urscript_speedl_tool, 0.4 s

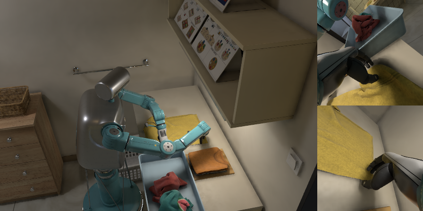R 244 1347 1408, 0 100 0, 26 0 97, 34, tips 15 22 124, 21 72 125, 4 72 125. L -14 1350 1336, 0 100 0, -35 0 94, 34, tips 15 -22 124, 21 -71 125, 4 -71 125. Base. Camera 1378, -2 60 80, 100 3 0

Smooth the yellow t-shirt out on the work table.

speedl(in_tool([-0.004, 0.005, 0.014, 0.00, 0.00, 0.00]), a=5) # right
rq_move(163) # right
set_thumb([0.000, 0.000, 0.000]) # right
set_index([0.000, 0.000, 0.000]) # right
set_middle([0.000, 0.000, 0.000]) # right
speedl(in_tool([-0.002, 0.002, 0.006, 0.00, 0.00, 0.00]), a=5) # left
rq_move(166) # left
set_thumb([0.000, 0.000, 0.000]) # left
set_index([0.000, 0.000, 0.000]) # left
set_middle([0.000, 0.000, 0.000]) # left
set_base([0.000, 0.000, 0.000])
